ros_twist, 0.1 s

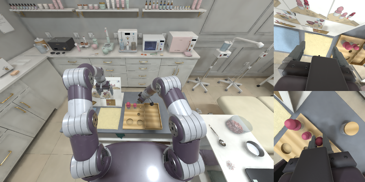R 525 -26 101, 25 31 -92, 79 -61 1, 24. L 530 265 203, 0 0 -100, 0 -100 0, 94. Base. Head 0 48. Camera 23 1 802, 67 0 -75, 0 -100 0

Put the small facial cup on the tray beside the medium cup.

right_twist: {linear: {x: -0.081, y: -0.031, z: -0.104}, angular: {x: -0.01, y: 0.00, z: 0.37}}
right_gripper: {position: 0.014}
left_twist: {linear: {x: 0.000, y: 0.000, z: 0.000}, angular: {x: 0.00, y: 0.00, z: 0.00}}
left_gripper: {position: 0.094}
cmd_vel: {linear: {x: 0.000, y: 0.000}, angular: {z: 0.00}}
head: {pan: 0.00, tilt: 0.00}
